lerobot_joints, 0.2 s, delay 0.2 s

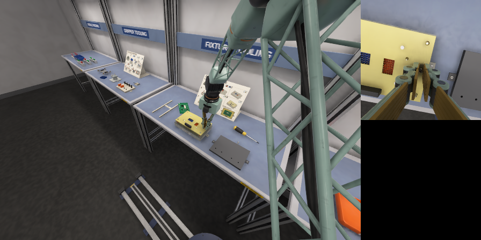R joints -28 40 106 0 34 39, 699 349 947, 1 0 -100, -19 -98 0, 9. Torso joints 155. Camera 55 246 1590, 66 32 -68, 43 -90 0
{"j1.pos": -27.6, "j2.pos": 40.1, "j3.pos": 106.0, "j4.pos": -0.3, "j5.pos": 33.6, "j6.pos": 39.0, "grip.pos": 5, "t1.pos": 155.0}

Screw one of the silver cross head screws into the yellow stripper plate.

{"j1.pos": -27.6, "j2.pos": 40.1, "j3.pos": 105.9, "j4.pos": 0.2, "j5.pos": 34.1, "j6.pos": 76.7, "grip.pos": 0, "t1.pos": 155.0}
